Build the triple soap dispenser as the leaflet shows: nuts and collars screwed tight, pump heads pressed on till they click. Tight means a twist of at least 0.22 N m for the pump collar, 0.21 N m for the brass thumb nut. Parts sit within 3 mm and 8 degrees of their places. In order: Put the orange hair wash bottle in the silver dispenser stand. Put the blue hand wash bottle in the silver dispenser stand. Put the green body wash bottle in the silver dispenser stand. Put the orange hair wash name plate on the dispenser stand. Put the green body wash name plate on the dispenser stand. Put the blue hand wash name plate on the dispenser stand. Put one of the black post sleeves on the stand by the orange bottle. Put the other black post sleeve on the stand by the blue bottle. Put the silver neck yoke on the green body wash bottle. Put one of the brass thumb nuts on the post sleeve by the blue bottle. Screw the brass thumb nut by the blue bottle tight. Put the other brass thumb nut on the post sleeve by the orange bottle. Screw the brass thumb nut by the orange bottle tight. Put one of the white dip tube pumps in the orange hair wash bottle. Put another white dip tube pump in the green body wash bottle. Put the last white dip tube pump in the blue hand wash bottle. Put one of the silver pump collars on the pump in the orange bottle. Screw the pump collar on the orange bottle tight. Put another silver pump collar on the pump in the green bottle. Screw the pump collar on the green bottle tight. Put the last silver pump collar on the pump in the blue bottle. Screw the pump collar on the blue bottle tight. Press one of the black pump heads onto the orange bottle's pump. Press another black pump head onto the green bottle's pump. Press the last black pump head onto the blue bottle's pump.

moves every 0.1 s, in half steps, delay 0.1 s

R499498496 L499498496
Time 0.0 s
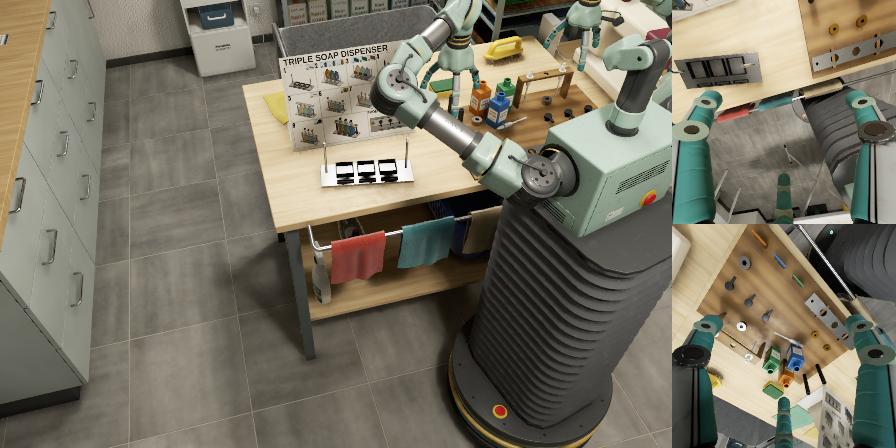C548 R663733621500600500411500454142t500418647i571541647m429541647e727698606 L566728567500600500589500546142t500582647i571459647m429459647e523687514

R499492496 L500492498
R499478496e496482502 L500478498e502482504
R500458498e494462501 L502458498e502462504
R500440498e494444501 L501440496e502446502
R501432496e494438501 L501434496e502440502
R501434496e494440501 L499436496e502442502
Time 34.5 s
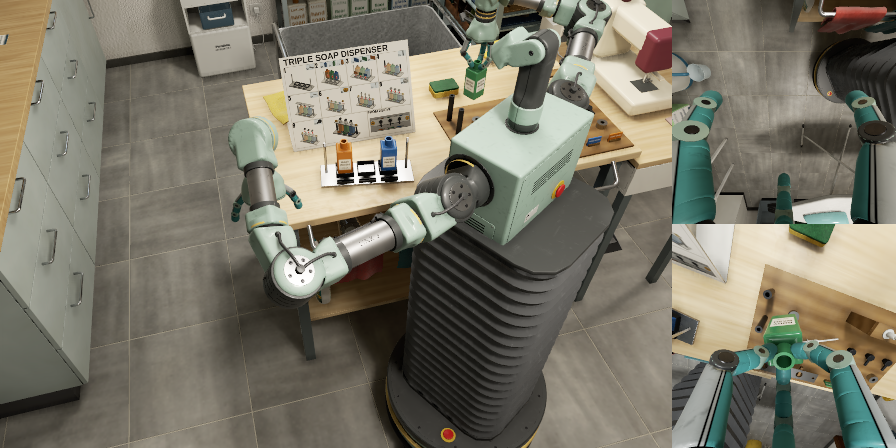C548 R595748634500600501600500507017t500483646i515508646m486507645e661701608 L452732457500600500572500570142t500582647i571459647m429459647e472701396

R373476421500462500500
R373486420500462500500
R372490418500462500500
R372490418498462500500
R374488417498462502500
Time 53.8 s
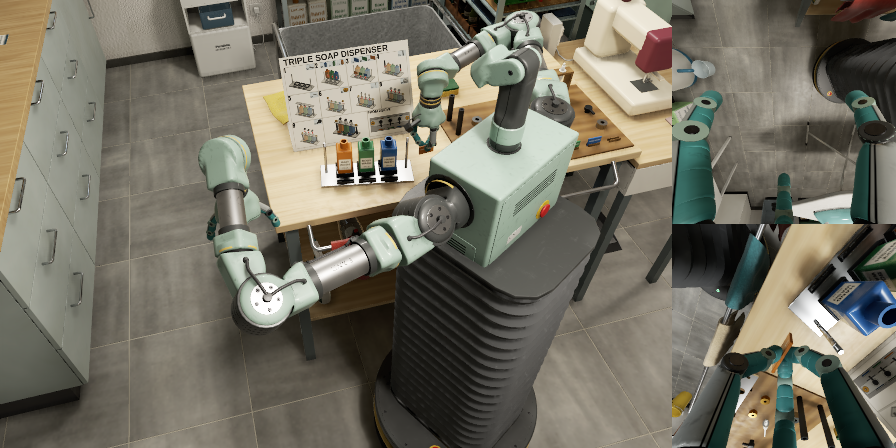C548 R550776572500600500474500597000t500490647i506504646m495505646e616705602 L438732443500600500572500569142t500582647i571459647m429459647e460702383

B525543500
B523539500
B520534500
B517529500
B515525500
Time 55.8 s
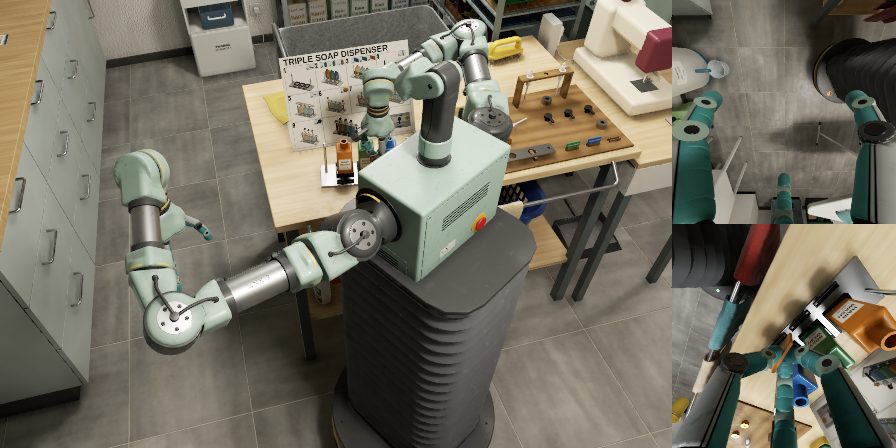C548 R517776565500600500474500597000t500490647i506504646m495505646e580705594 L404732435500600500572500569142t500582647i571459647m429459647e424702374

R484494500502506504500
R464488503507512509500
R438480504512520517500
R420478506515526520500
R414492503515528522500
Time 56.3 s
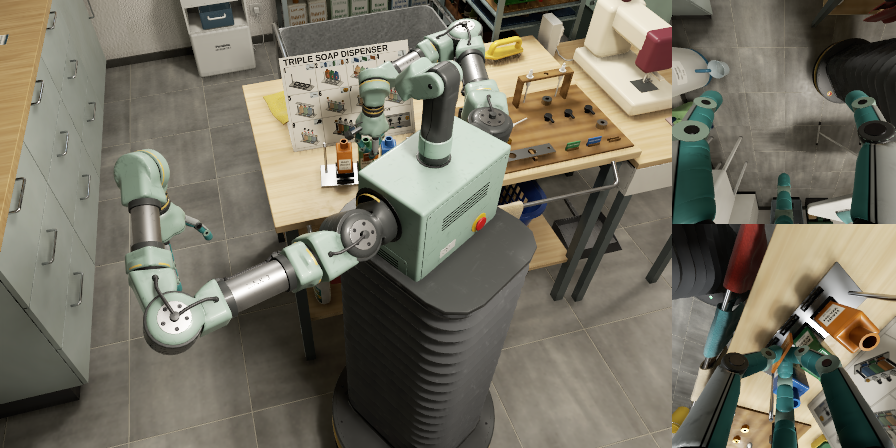C548 R510775565495600504481495598000t500490647i506504646m495505646e576705594 L404732436500600500572500569142t500582647i571459647m429459647e424702374

R422514502515526520500
R445544499510518515500
R471566498505510509500
R492580499
R500584502
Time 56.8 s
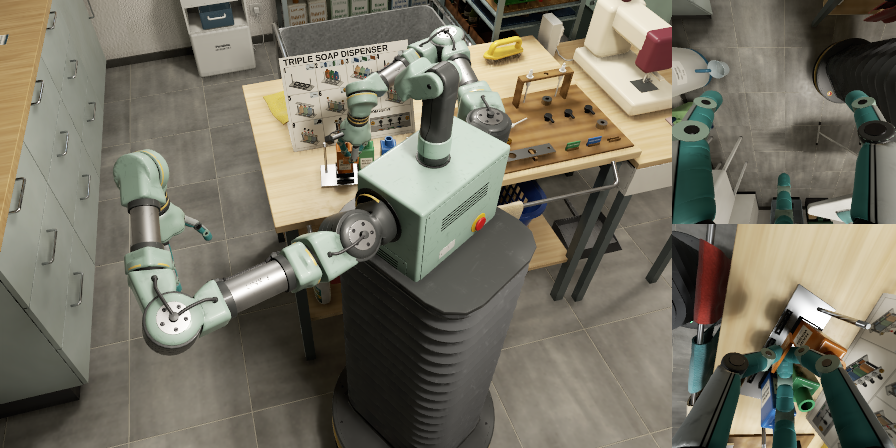C548 R497781566487598513495487599000t500490647i506504646m495504646e566709593 L404732435500600500572500569142t500582647i571459647m429459647e424702374

R504580501
R504570501
R502548500
hold
hold
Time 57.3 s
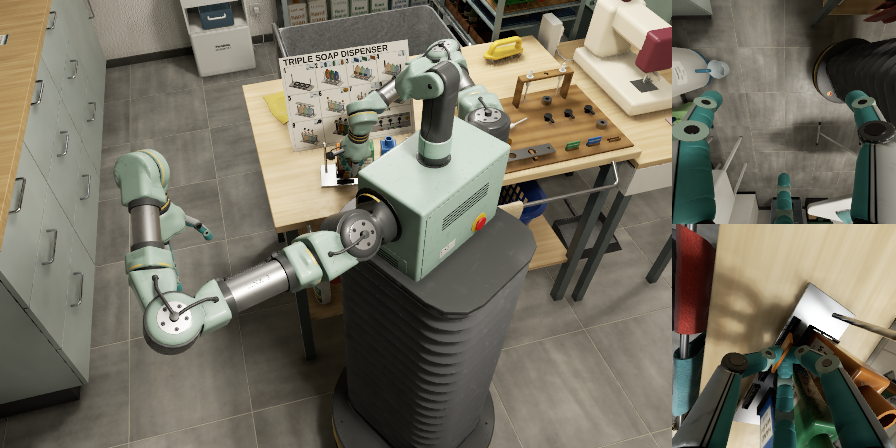C548 R497795566486598513496487599000t500490647i506504646m495504646e565718593 L404732436500600500573500569142t500582647i571459647m429459647e424702374

hold
hold
hold
R504472501
R504444501
R502412502
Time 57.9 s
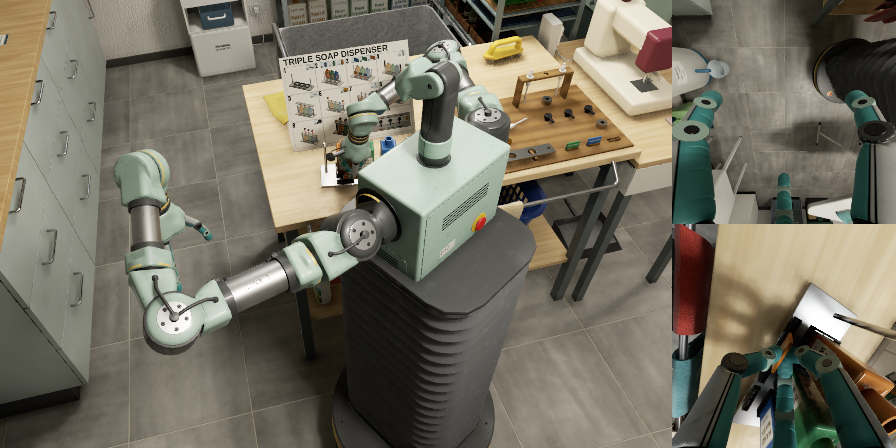C548 R497794566486598513496487599000t500490647i506504646m495504646e565719593 L404732436500600500572500569142t500582647i571459647m429459647e424702374

R502398502
R499406504
R497426504498502500500
R489452507496504502500
R483474508494506503500
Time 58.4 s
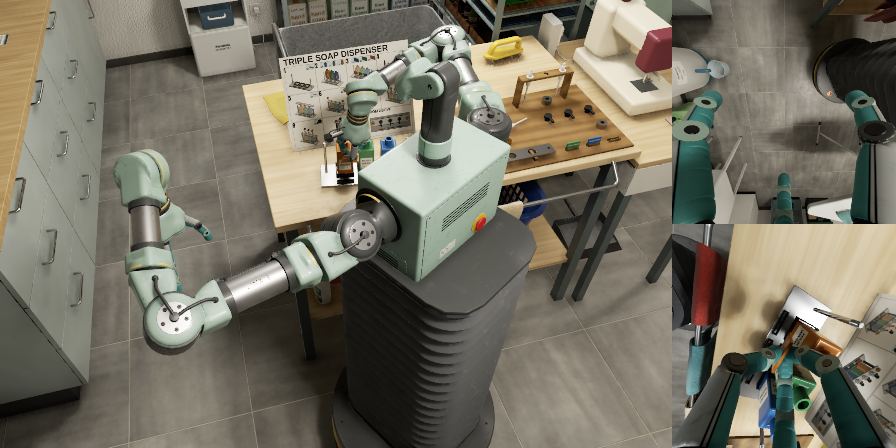C548 R497778567485598512496487599000t500490647i506504646m495504646e566709593 L404732435500600500572500569142t500582647i571459647m429459647e424702374

R481512508
R485548508
R493576507498502502500
R501588506
R506588501
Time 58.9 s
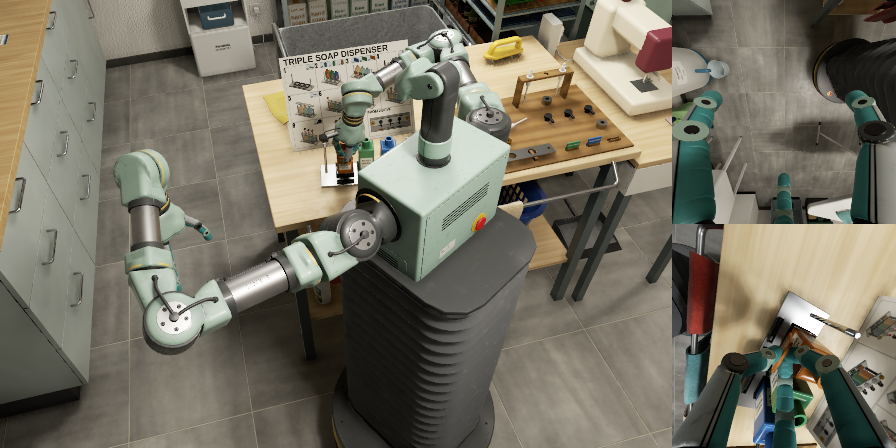C548 R493784569485598510499489599000t500490647i506504646m495504646e565711593 L404732435500600500572500569142t500582647i571459647m429459647e424702374

R506580499
R504556498
hold
hold
hold
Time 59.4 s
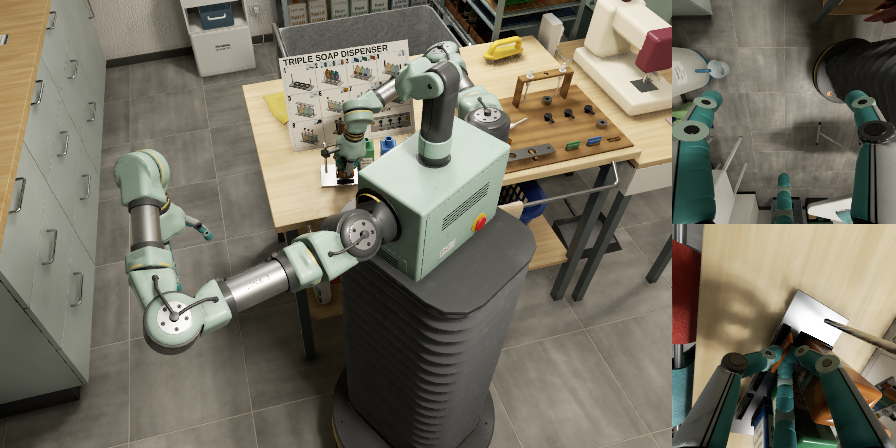C548 R494796569484598510499489599000t500490647i506504646m495504646e564720593 L404732436500600500573500569142t500582647i571459647m429459647e424702374

hold
R504498499
hold
R499502496
R495508495498498500500
R495512495
R498512496
R502508498499500496500
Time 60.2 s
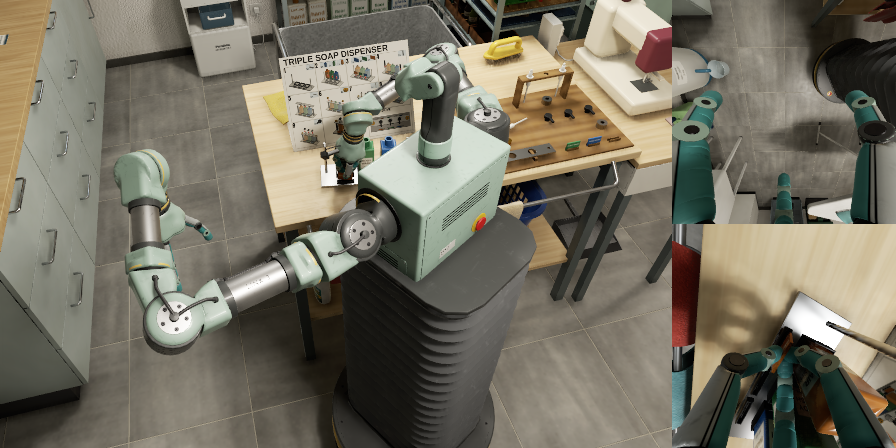C548 R493797568484598510499490599000t500490647i506504646m495504646e564721592 L404732435500600500572500569142t500582647i571459647m429459647e424702374

R506504499501500492500
R502502500500500484500
R498502500501500478500
R494506501501500480500
R494506501502500486500
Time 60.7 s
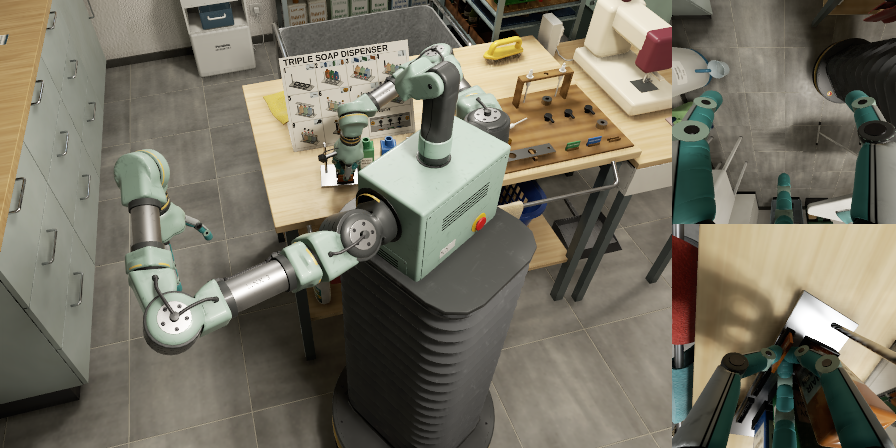C548 R493799568491599510498490599000t500490647i506504646m495504646e559721592 L404732435500600500572500569142t500582647i571459647m429459647e424702374

R498506502507500493500
R501502506512500498500
hold
hold
hold
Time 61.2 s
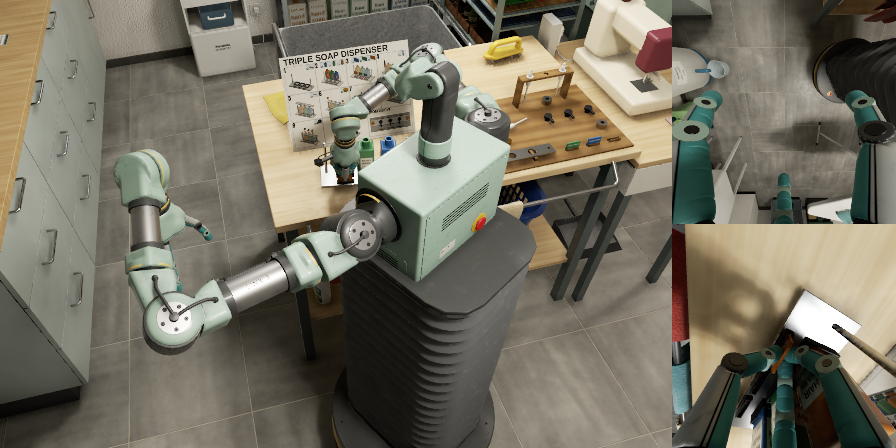C548 R492800569497599514497486599000t500490647i506504646m495504646e554720591 L404732435500600500572500569142t500582647i571459647m429459647e424702374

hold
hold
Rt500509496i490494494m510493494
R500500502t500499500i499500500m501500500
Rt500498500i501501500m499501500
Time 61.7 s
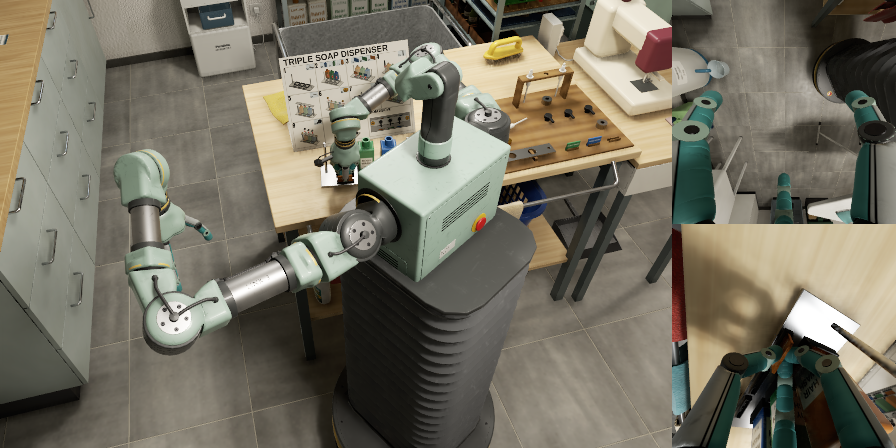C548 R492800569497599515497485599000t500490647i506504646m495505646e553720591 L404732435500600500572500569142t500582647i571459647m429459647e424702374

R500498500t500497500i502501500m498501500
R500486500t500497499i503501499m497501499
R502468498t500495499i506503499m494503499
R503448494m494502500
R505434491t500498500i505502500m495502500
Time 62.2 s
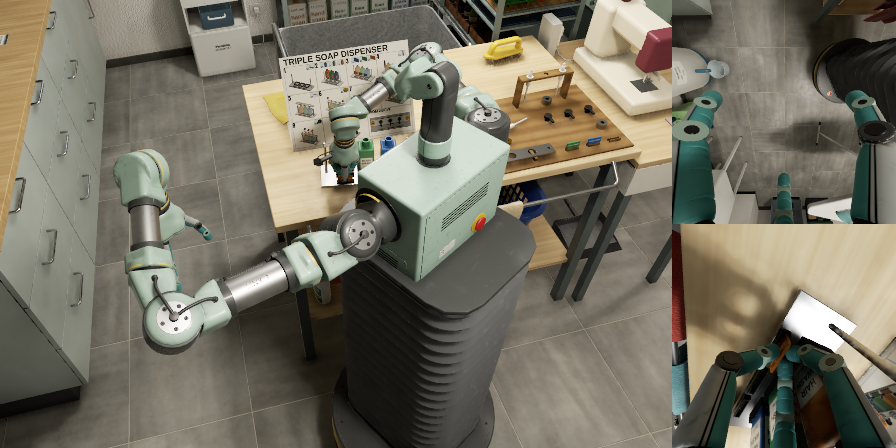C548 R492799569497599515497485599009t500485646i509506646m491507646e553719591 L404732436500600500572500569142t500582647i571459647m429459647e424702374

R505416491
R505400493
R504392498t500501500m499500500
R504392498
R504402499
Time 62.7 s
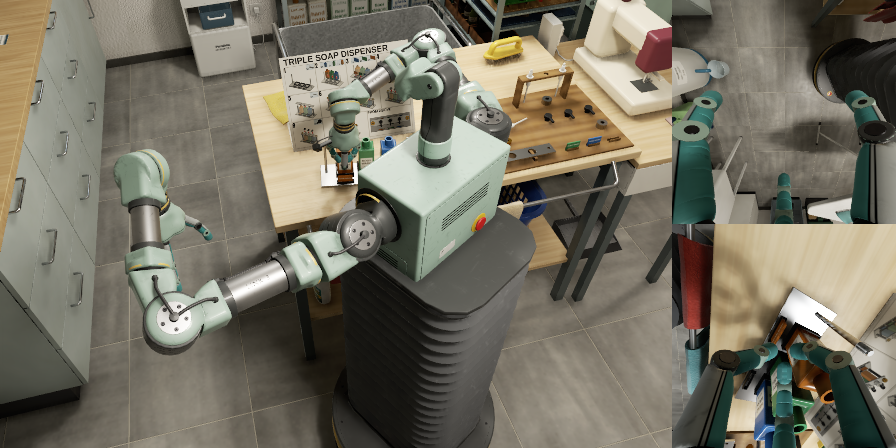C548 R492783568497599515497485599017t500483646i514508646m486509646e554708591 L404732435500600500572500569142t500582647i571459647m429459647e424702374

R504418501
R504444501
R504468501
hold
hold
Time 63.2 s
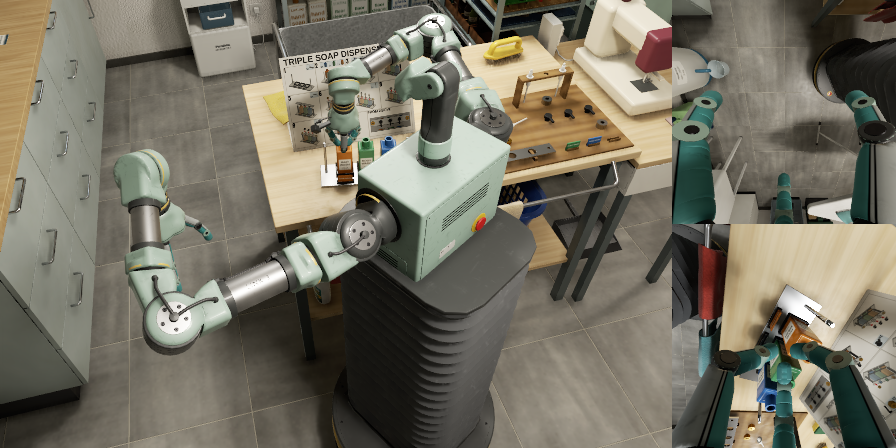C548 R492769568497599515497485599017t500484646i514508646m486508646e556699591 L404732435500600500572500569142t500582647i571459647m429459647e424702374

hold
hold
B499498500
B496491500
R504498499500500500500 B491481500
B487471501
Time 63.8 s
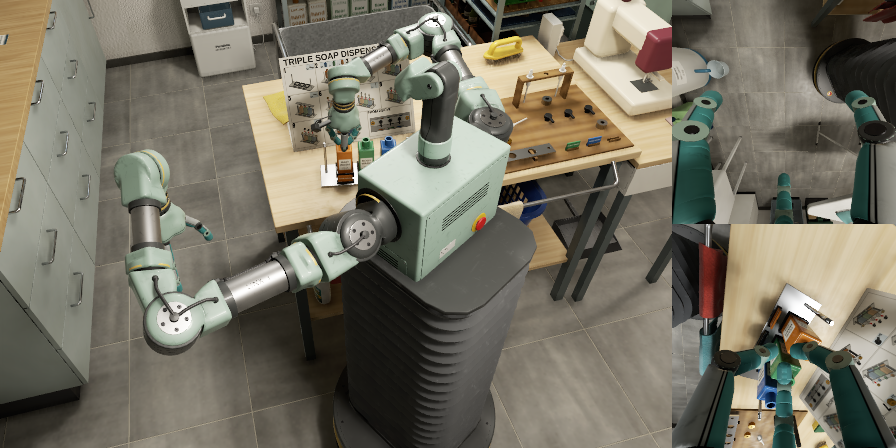C548 R493768568497599515497485599017t500484646i514508646m486508646e558698591 L405732436500600500572500569142t500582647i571459647m429459647e425702375

B483462501
B479454501
B475447501
B473442501
B472440501
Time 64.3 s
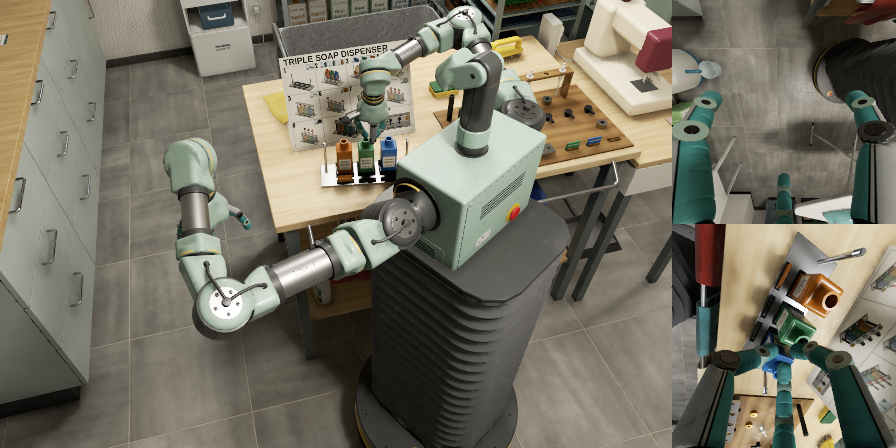C548 R516768576497599515497485599017t500484646i514508646m486508646e580698599 L428731443500600500572500569142t500582647i571459647m429459647e447701382

B472439501
B472439501
B473441501
B475445501
B478450500
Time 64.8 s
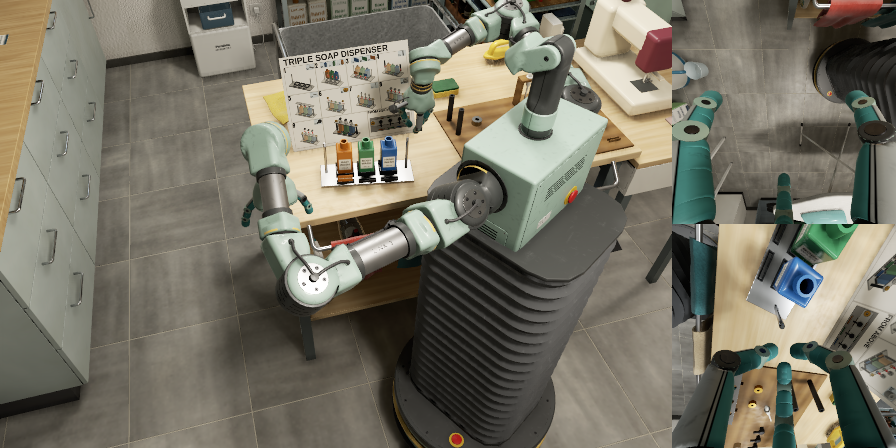C548 R549768587497599515496485599017t500484646i514508646m486508646e612698610 L462732454500600500572500569142t500582647i571459647m429459647e482702393

B481457500
R498498498 B484466501
B488476501
B493485500
hold
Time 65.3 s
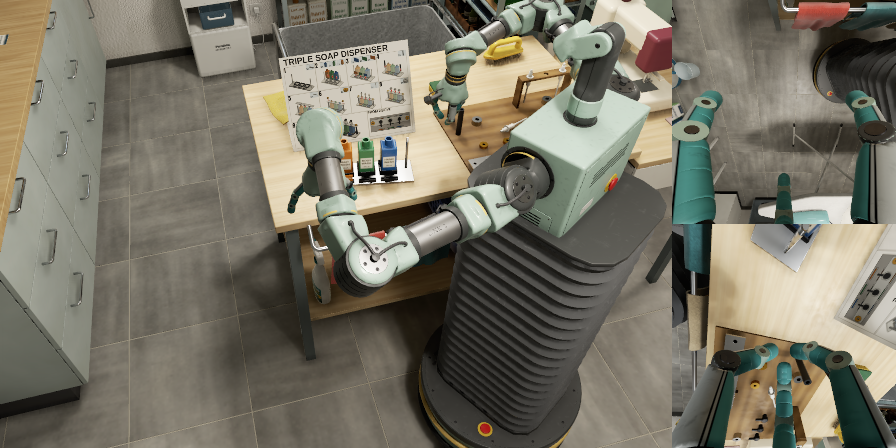C548 R571768595496599515496485599017t500484646i514508646m486508646e634698618 L485731462500600499572501570142t500582647i571459647m429459647e504702401

hold
hold
hold
hold
hold
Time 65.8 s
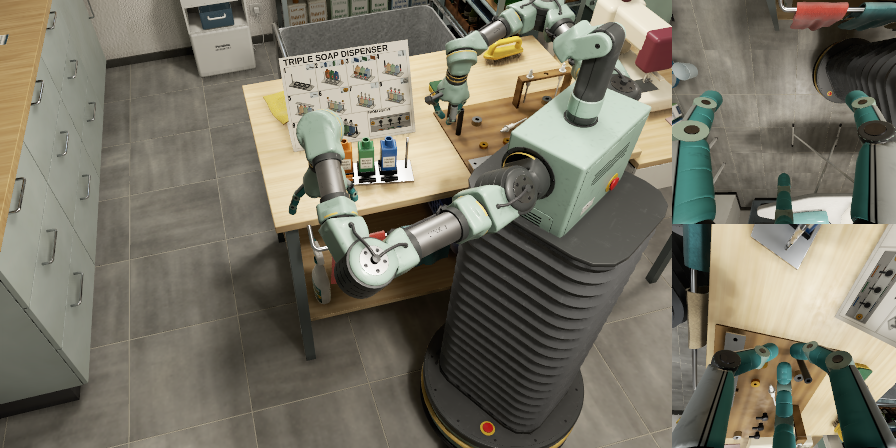C548 R571768595497599515496485599017t500484646i514508646m486508646e635698619 L484732462500600500572500570142t500582647i571459647m429459647e505702401

hold
hold
hold
hold
hold
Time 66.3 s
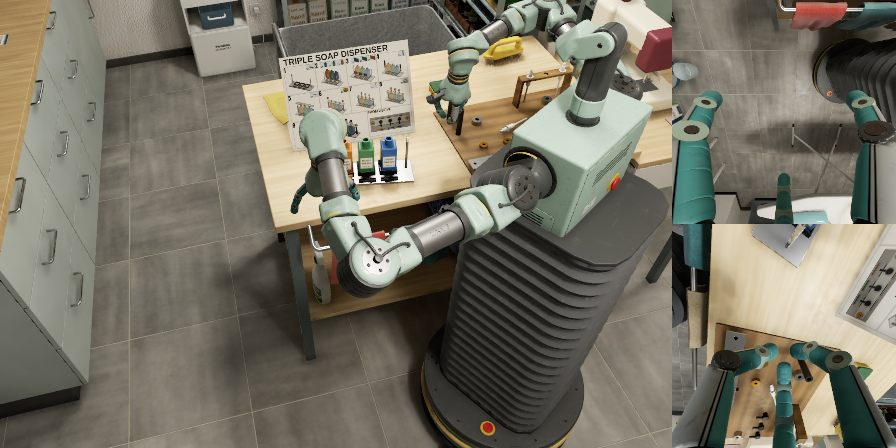C548 R572768595497599515496485599017t500484646i514508646m486508646e635698619 L485732462500600500572500570142t500582647i571459647m429459647e505702401

hold
R527504509500498500500t500498500i502501500m498501500
R553512519498498500500t500496500i503502500m497502500 L504496499
R589522531496496499500
R614530538496494499500
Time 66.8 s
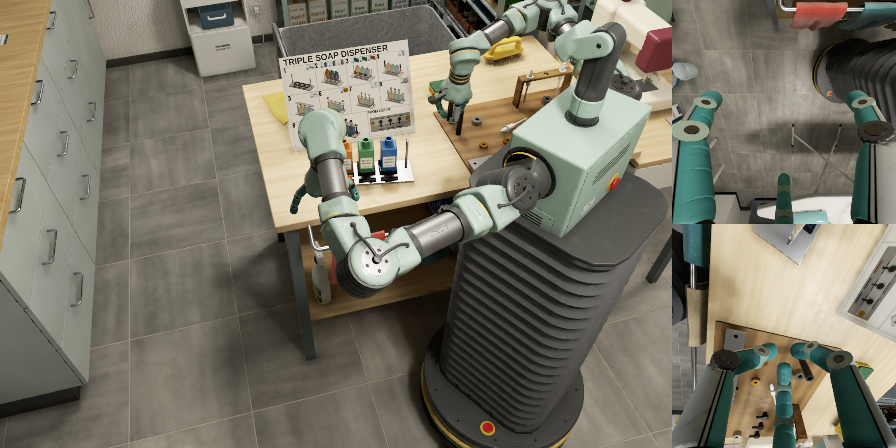C548 R574769596497599515496485599020t500482646i515509646m485509646e638699619 L485732462500600500572500570142t500582647i571459647m429459647e505702401

R633530544496492499500
R641530544494492499500
R638528541494492497500
R629528534494492497500
R608522524
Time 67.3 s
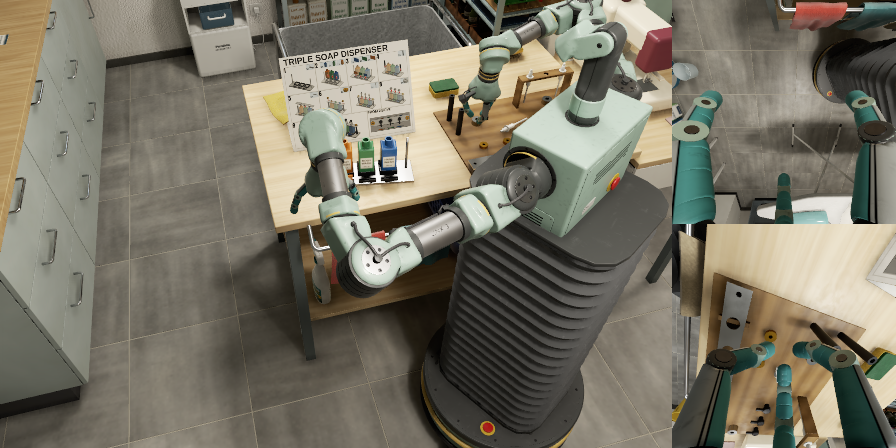C548 R598775605497599511491488599024t500480646i517510646m483510646e665703621 L485732462500600500572500570142t500582647i571459647m429459647e505702401

R587516515498496498500
R574514509498496498500
R573514507498496498500
R587516505496494499500
R601518503496494499500
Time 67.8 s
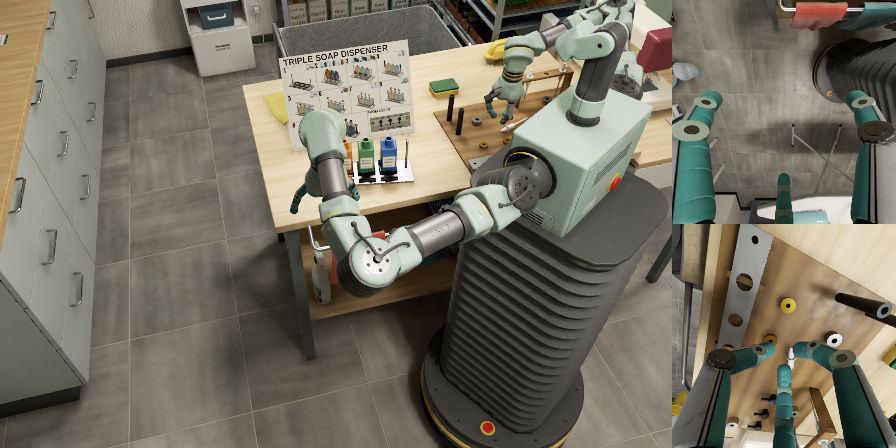C548 R616779608498600509487491599024t500480646i517510646m483510646e685706617 L485732462500600500572500570142t500582647i571459647m429459647e505702401

R601516499496494499500
R590514497
R578512494498496498500
R574514493498496498500
R585520489496494499500
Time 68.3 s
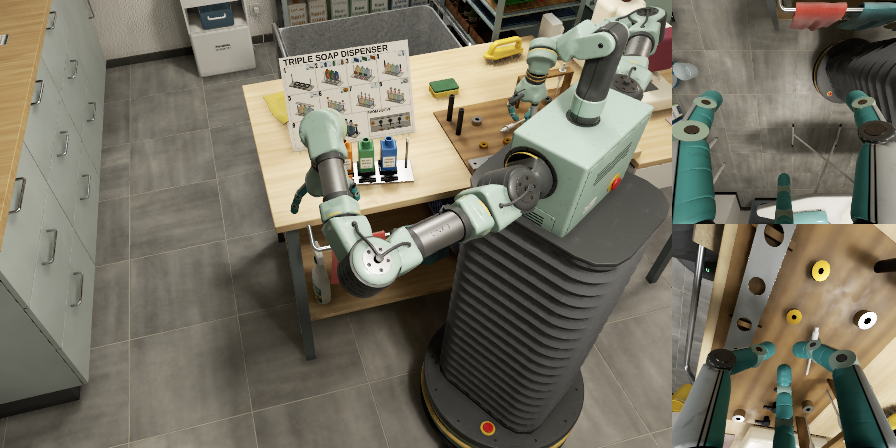C548 R634782608498600506484493598024t500480646i517510646m483510646e704710609 L485732462500600500572500570142t500582647i571459647m429459647e505702401

R605526485496494499500
R624530478494494499500
R636532473494492499500
R637530470494492499500e607530373
R631526469496492497500
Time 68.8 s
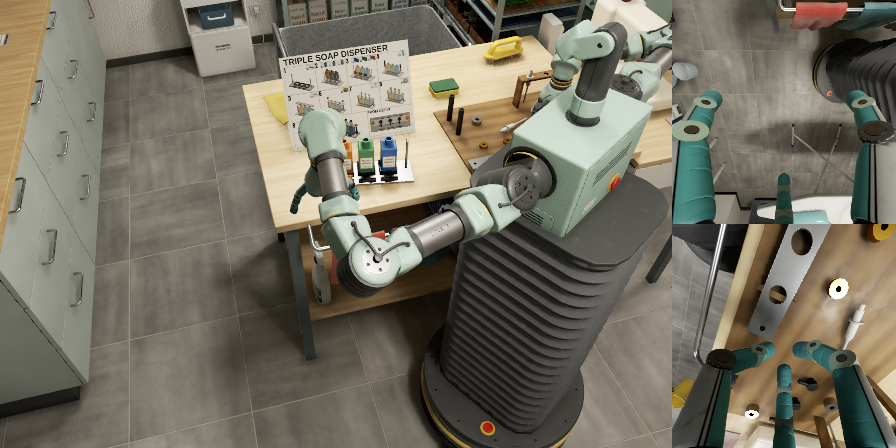C548 R654788605499600503479497598024t500480646i517510646m483510646e723715593 L485732462500600500572500570142t500582647i571459647m429459647e505702401

R613522471496494497500
R591518474
R560512482498496498500
hold
hold
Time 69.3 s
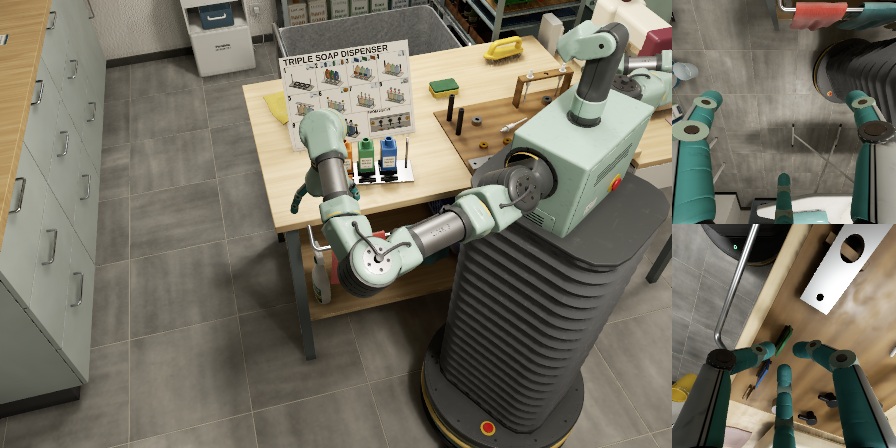C548 R675792600500600500475500597024t500480646i517510646m483510646e738717572 L485732462500600500572500570142t500582647i571459647m429459647e505702402

R506498497500500500500
hold
hold
R495506505
R489516511
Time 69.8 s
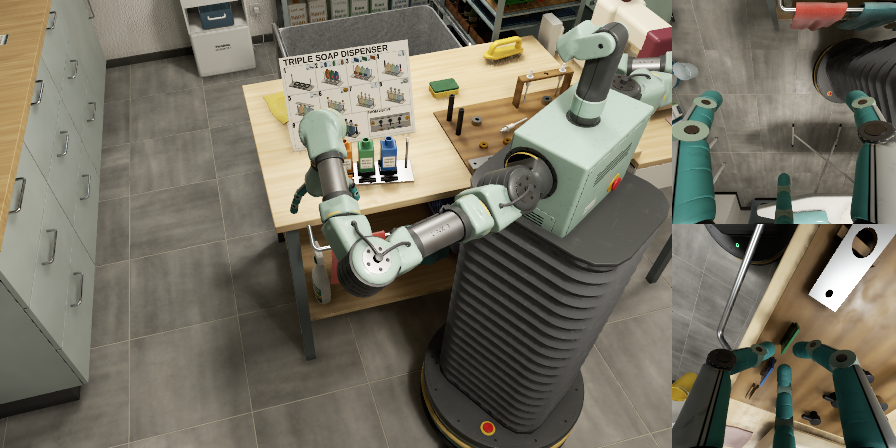C548 R677793600500600500475500597024t500480646i517510646m483510646e739717570 L485732462500600500572500570142t500582647i571459647m429459647e505702402

R487526512
R491532507
R494536503e483492528
R498536500e485488526
R500526498
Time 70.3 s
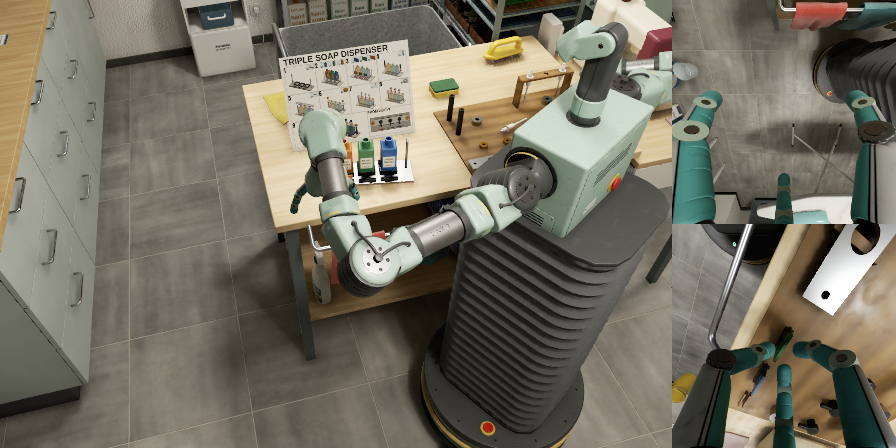C548 R675798601500600500475500597024t500480646i517510646m483510646e736717575 L485732462500600500572500570142t500582647i571459647m429459647e505702402

hold
hold
hold
hold
Rt500504500i497498500m503498500
Rm504497500
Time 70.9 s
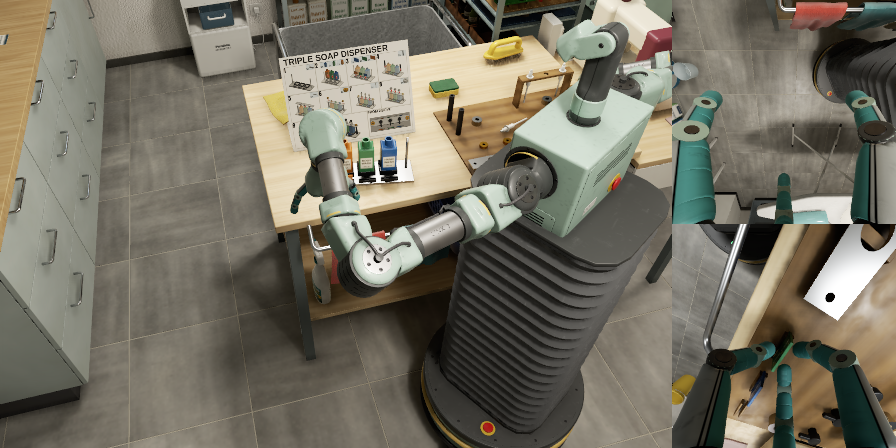C548 R675801601500600500475500597024t500480646i517510646m483510646e735715577 L485732462500600500572500570142t500582647i571459647m429459647e505702401

Rt500504500i497498500
Rt500504500i496497500m504497500
Rt500504500m504498500
R502496500t500504500i496498500m504498500
R502480502t500504500i496498500m504498500
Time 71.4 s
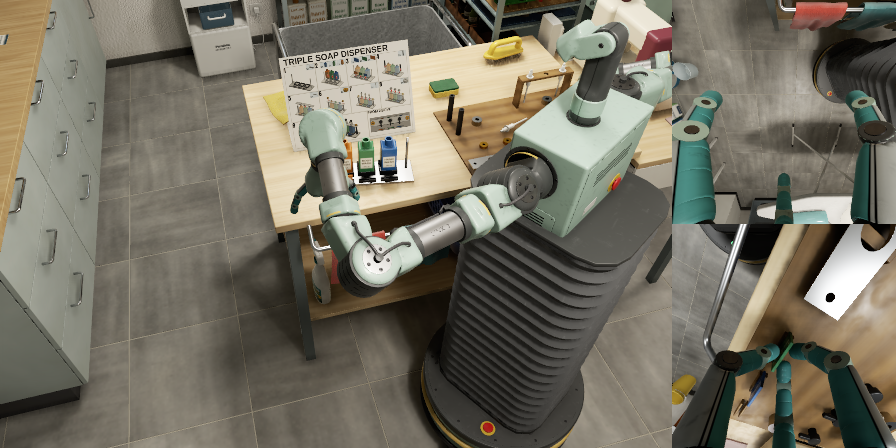C548 R675801601500600500475500597012t500486646i513507646m488507647e735715577 L485732462500600500572500570142t500582647i571459647m429459647e505702401

R502462502t500504500i496498500m504497500
R496454501t500499500i496497500m505497500
R486456500t500499500i495497500m500500499
R456462504502502502500i495496499m499500499
R426468505t500504498i497498498m504497498
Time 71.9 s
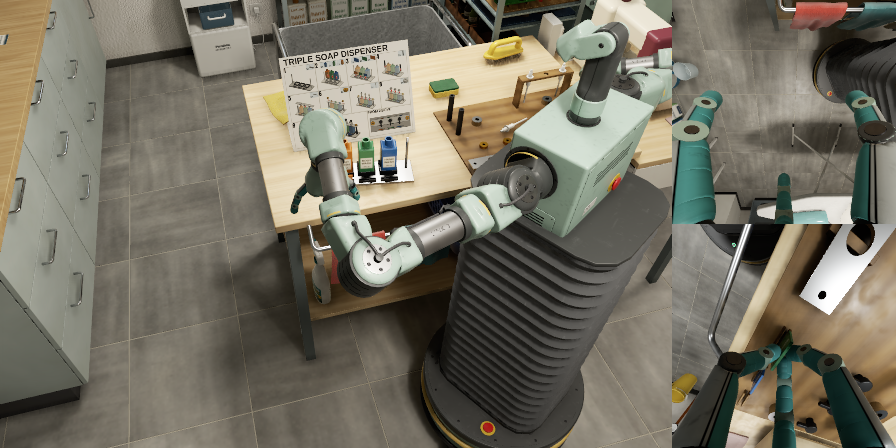C548 R674796602500600500475500597005t500487647i508505647m493505647e736715576 L485732462500600500572500570142t500582647i571459647m429459647e505701401

R394468509502504502500t500511495i490494493m513492493
R374468508502504504500t500516492i484490488m520488488
R362466506502506504500t500517491i481489486m521488486
R361468500502506504500
R362468495502506504500m519488486
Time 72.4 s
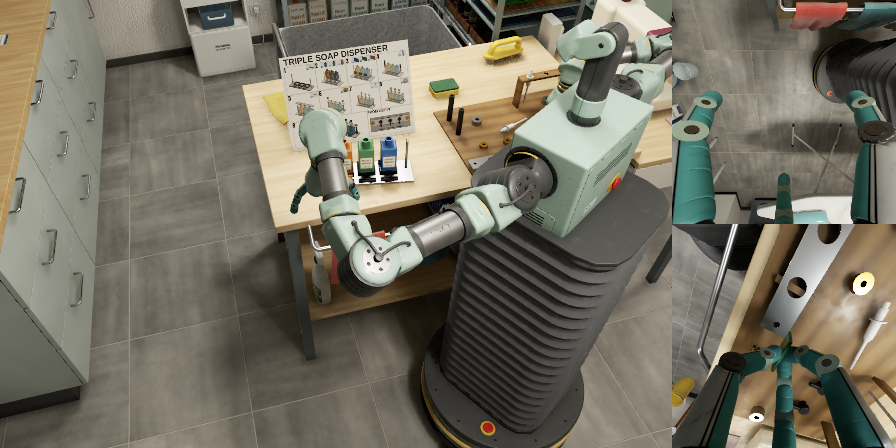C548 R655790604499600502477498597000t500489646i506504646m495504646e723714593 L485732462500600500572500570142t500582647i571459647m429459647e505701402

R364468493503506506500e369482597
R364468495503506506500e362478586
R361466500e357474577
R357466498502504504500e345476568
R352466497504504503500e344478558
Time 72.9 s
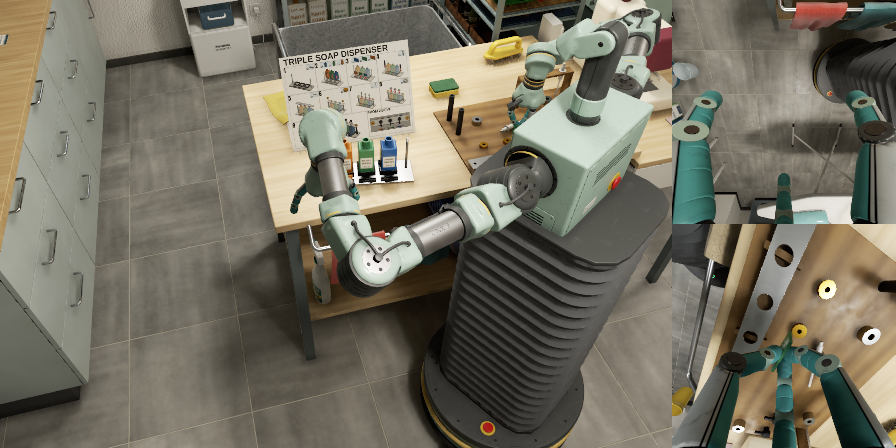C548 R627784604496600503481496598000t500489646i506504646m495504646e698710612 L485732462500600500572500570142t500582647i571459647m429459647e505701401

R352464493505506505500e344480544
R358466490e353480533
R373470488503504506500
R394476487502504504500
R418482486502504504500
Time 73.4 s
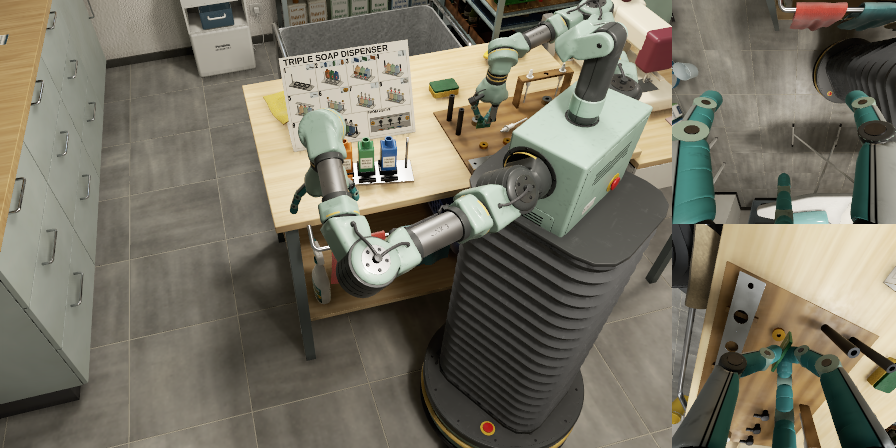C548 R599777603494600506484493599000t500489646i506504646m495504646e668706621 L485732462500600500572500570142t500582647i571459647m429459647e505702401

R432484489
R429482483501502504500
R414478477501504504500
R395474465503504506500
R379472455503504506500
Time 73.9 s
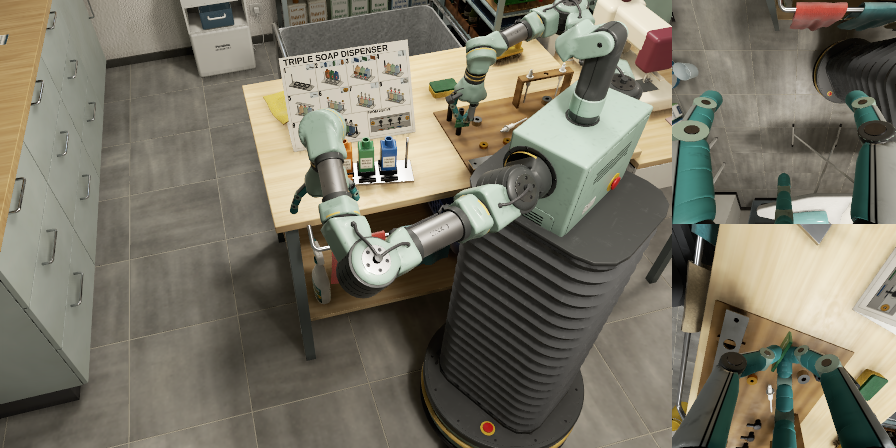C548 R582774600493599507487492599000t500489646i506504646m495504646e651704622 L485732462500600500572500570142t500582647i571459647m429459647e505702401

R371470450503504506500
R368470448503506506500
R369468450
R369466454503506506500
R373468456
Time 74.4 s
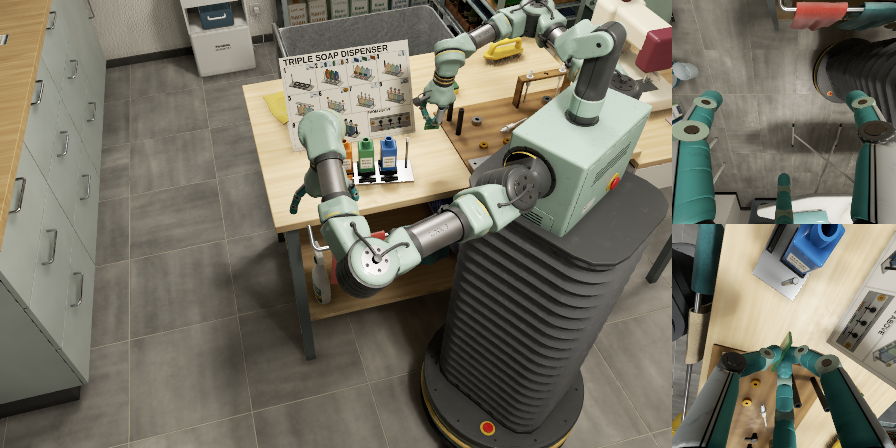C548 R557769591490599509490490599000t500489646i506504646m495504646e626702616 L485732462500600500572500570142t500582647i571459647m429459647e505702401

R382472457503504506500
R400478460502504504500
R419486464502504504500
R433494468502504504500
R437502468
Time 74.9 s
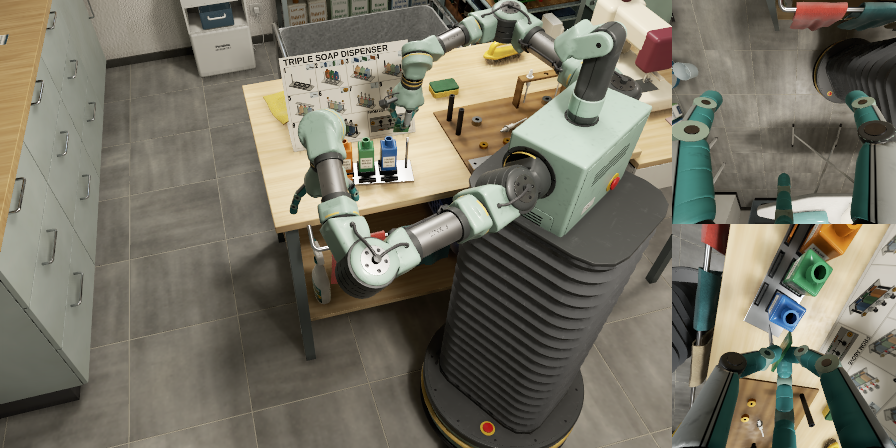C548 R534764583489599511494488599000t500489646i506504646m495504646e605699606 L485732462500600500572500570142t500582647i571459647m429459647e505702401

R425516463502502504500
R408528457502504504500
R399546450503504506500
R401562448e412560410
R422578456e430572422 Le497502504
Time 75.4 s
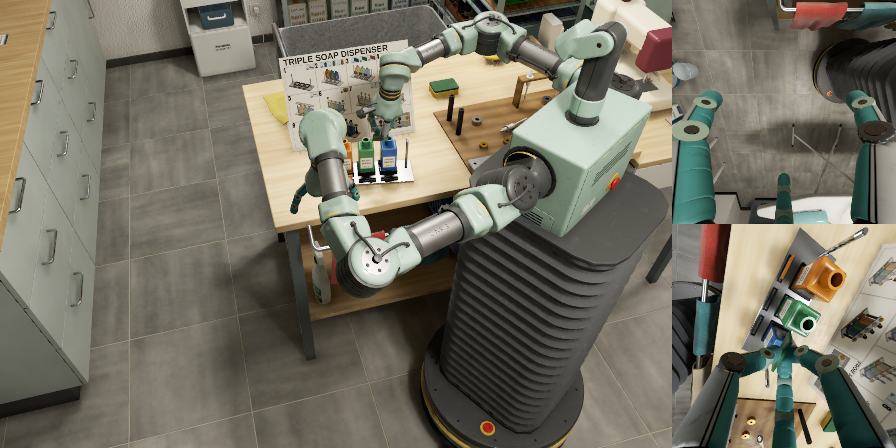C548 R518768576487598512496487599000t500489646i506504646m495504646e591702594 L485732462500600500572500570142t500582647i571459647m429459647e505701401

R448588468501502504500
R473592481
R491594491
R499590496
R502578498
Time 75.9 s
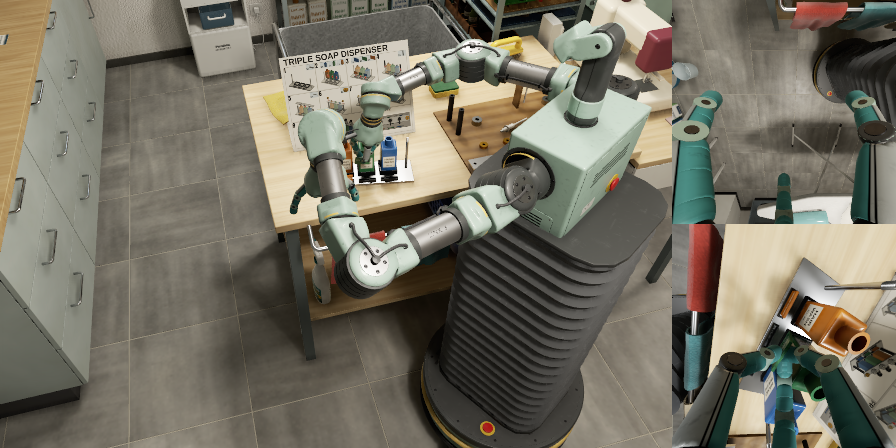C548 R506785570486598513498487599000t500489646i506504646m495504646e582715584 L485732462500600500572500570142t500582647i571459647m429459647e505702401

R502552500
hold
hold
hold
hold
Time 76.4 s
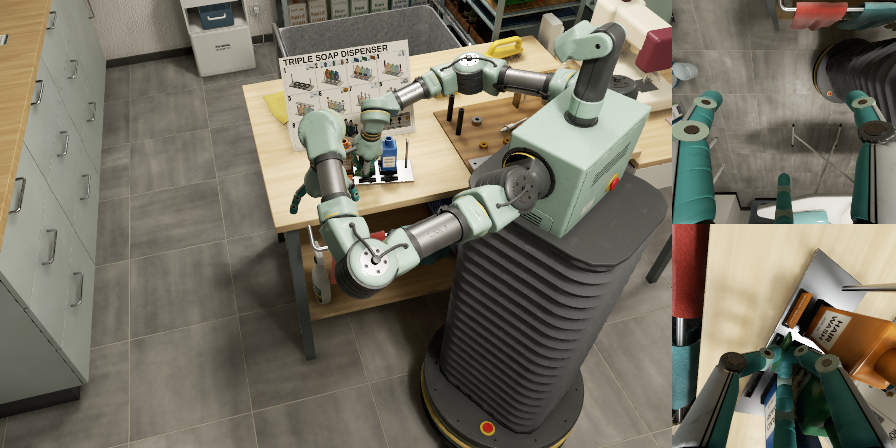C548 R506796570485598513498487599000t500489646i506504646m495504646e581722582 L485732462500600500572500570142t500582647i571459647m429459647e505702401

hold
hold
R504496499
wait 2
R504472501
R504444501
R502410502
R504390501
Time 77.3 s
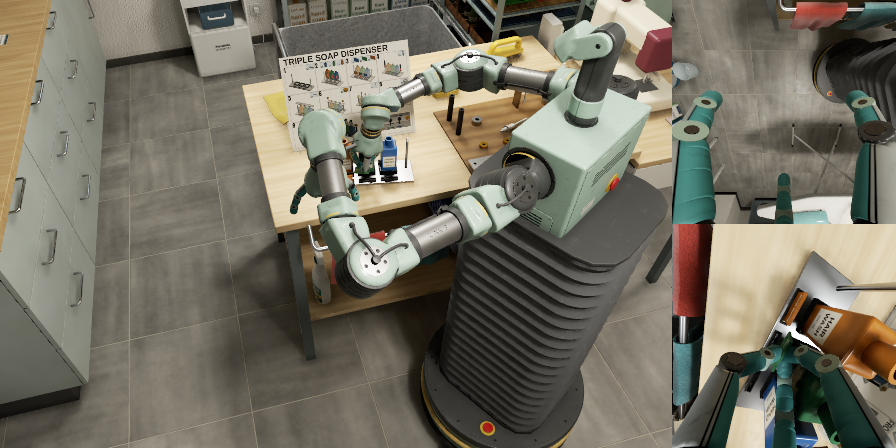C548 R506791570485598513498486599000t500489646i506504646m495504646e582720583 L485732462500600500572500570142t500582647i571459647m429459647e505702401

R510386501
R516400500
R522442497498500498500e509468511
R524486497e512502513
R520534497
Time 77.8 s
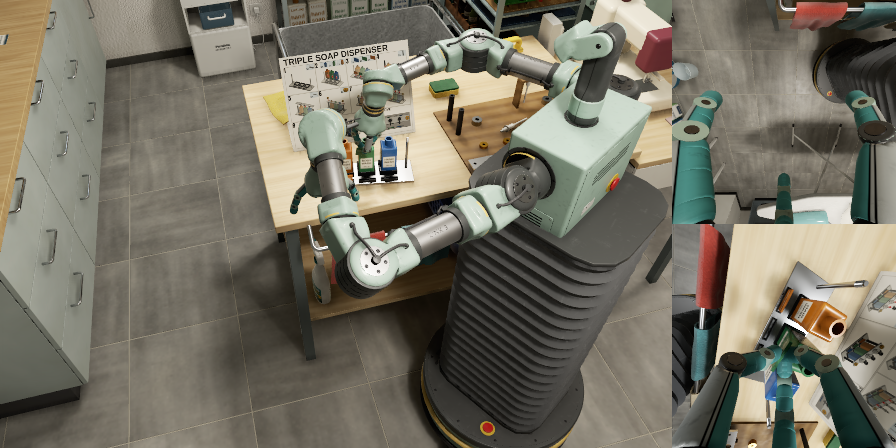C548 R508774570485598513498487599000t500489646i506504646m495504646e583707585 L485732462500600500572500570142t500582647i571459647m429459647e505702401

R512566496498502500500
R508584497
R506588499
R506584499
R504574499
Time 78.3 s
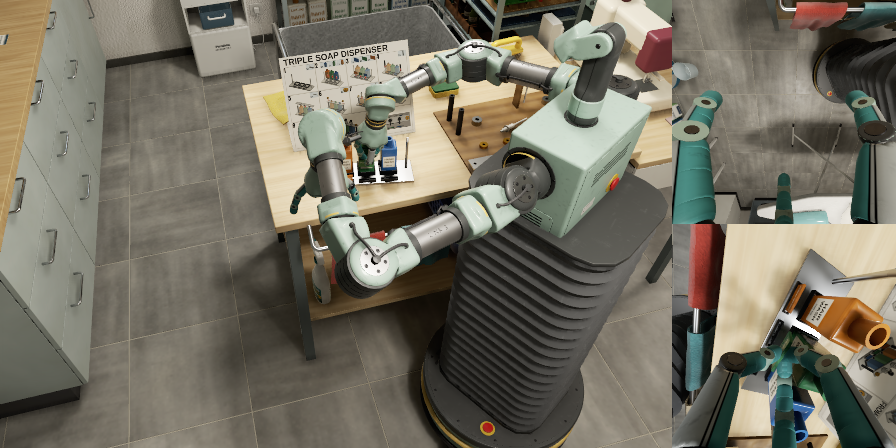C548 R510787570486598512499488599000t500489646i506504646m495504646e584716587 L485732462500600500572500570142t500582647i571459647m429459647e505702401

R504550498
hold
R504510499
hold
hold
